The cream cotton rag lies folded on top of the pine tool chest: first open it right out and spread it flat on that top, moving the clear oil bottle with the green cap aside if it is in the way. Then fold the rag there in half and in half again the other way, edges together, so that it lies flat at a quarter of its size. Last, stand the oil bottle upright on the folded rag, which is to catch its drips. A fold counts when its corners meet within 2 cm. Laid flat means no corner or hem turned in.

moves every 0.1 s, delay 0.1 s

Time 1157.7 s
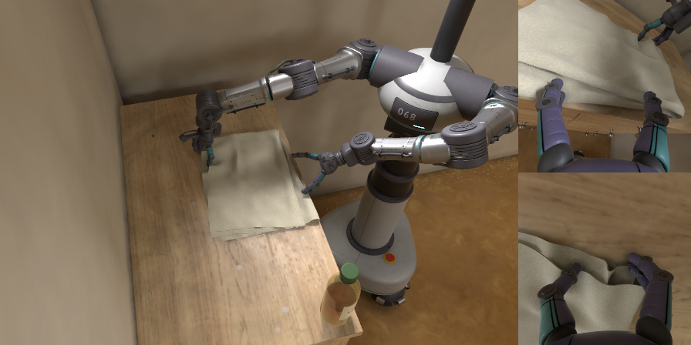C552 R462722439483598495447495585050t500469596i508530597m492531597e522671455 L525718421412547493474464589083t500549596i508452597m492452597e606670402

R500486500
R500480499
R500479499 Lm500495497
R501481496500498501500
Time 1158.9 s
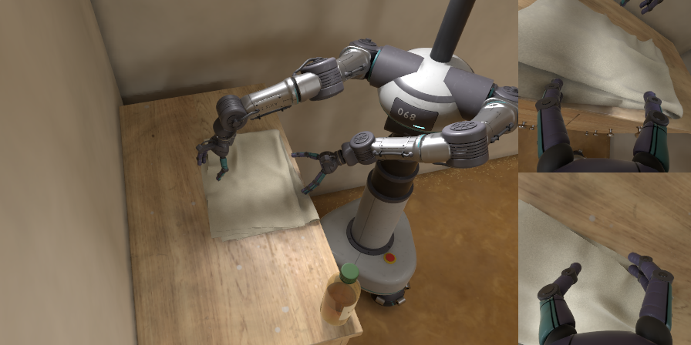C552 R470709415465591480429488569050t500469596i508530597m492531597e535663446 L525716421412548494474463589083t500549596i508452597m492448596e606670402

R515499461495487511500 L496484488500498500500m500503501
R514500460495488511500 L493489479500497500500m500504502
R514500460495488511500 L491493474500496500500m500503501
R514501462495488510500 L490496472500495500500
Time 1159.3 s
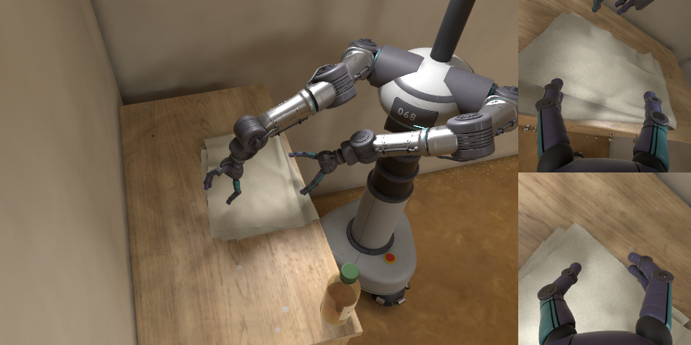C552 R476709397455583466420479556050t500469596i508530597m492531597e541664441 L522710414412548491471463588083t500549596i508452597m492450597e607664403

R513502465496488510500 L490498472500495500500m500501500
R511506471496490508500 L492502477
R508511479497494505500 L495509485500498500500
R504514488499497503500 L497510492
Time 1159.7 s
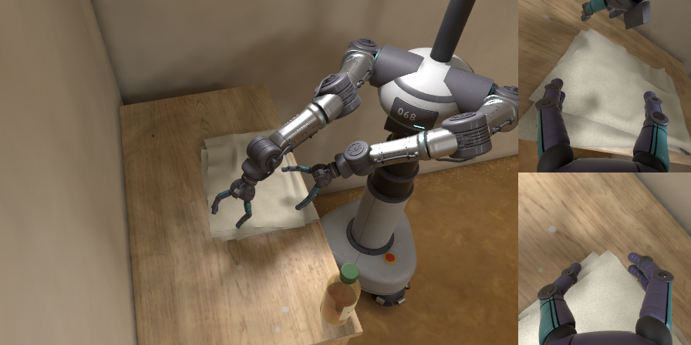C552 R481711383451574454415471544050t500469596i508530597m492531597e544669439 L518711403413548486466463586083t500549596i508452597m492452597e606665404

R501518496
R500515500
hold
hold
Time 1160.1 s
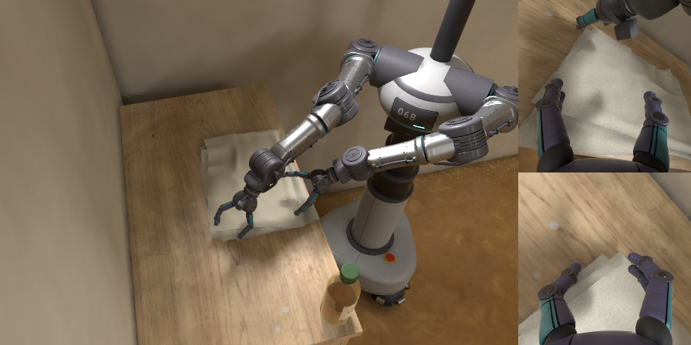C552 R482718381450573453415469542050t500469596i508530597m492531597e543674438 L518713401413548485465463586083t500549596i508452597m492452597e605668404

R500500500
hold
hold
R500506500 L500505500
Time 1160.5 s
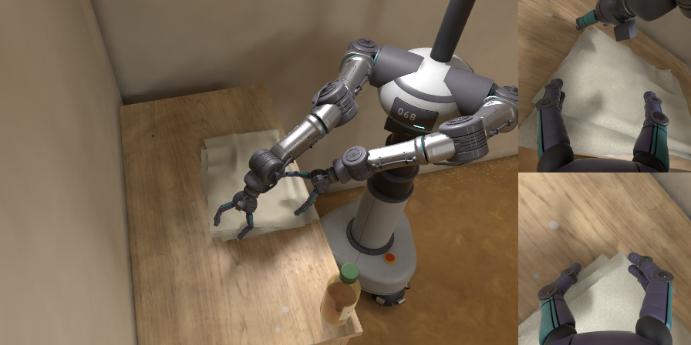C552 R481718381450573453415470543050t500469596i508530597m492531597e543675438 L518713401413548485465463586083t500549596i508452597m492452597e605668404

R499511500 L500510500
R498509500 L500510500
R499505501 L500508500
R500504501 L500506501
